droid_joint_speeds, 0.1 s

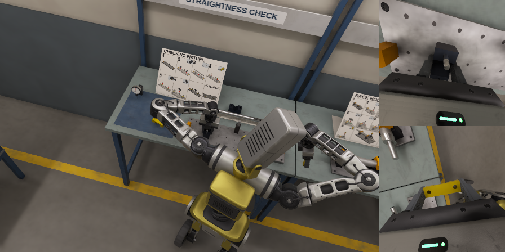R joints 140 50 -113 127 -67 102 -37, 326 -241 214, 9 -32 -94, -96 -27 0, 80. L joints 110 78 -116 132 -91 83 -110, 315 296 39, 0 0 -100, 30 -96 0, 40. Torso joints 371. Base. Camera -634 -30 1348, 56 26 -79, 52 -85 8

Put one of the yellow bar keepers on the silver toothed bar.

[0.00, 0.00, 0.00, 0.00, 0.00, 0.00, 0.00, 0.37, 0.00, 0.00, 0.00, 0.00, 0.00, 0.00, 0.00, 0.73, 0.000, 0.000, 0.000, 0.00]
